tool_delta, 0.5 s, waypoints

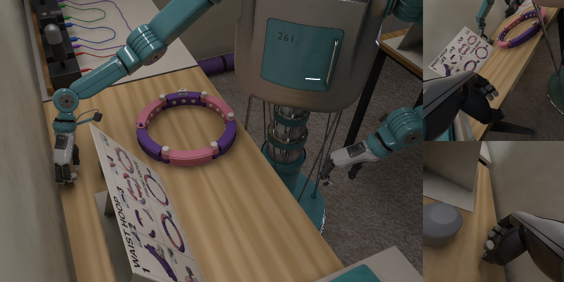R -407 876 747, 0 100 1, -15 1 -99, 34, tips 15 22 124, 21 71 125, 4 72 125. L 335 779 650, 0 100 0, 100 0 5, 32, tips 15 -23 124, 22 -70 126, 4 -71 126. Base. Camera 897, 0 70 71, 100 0 0

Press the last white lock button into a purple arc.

R500500504500499499494t500506500i500495500m500494500 L500500500500500500501t500501500m500501500 B500500500
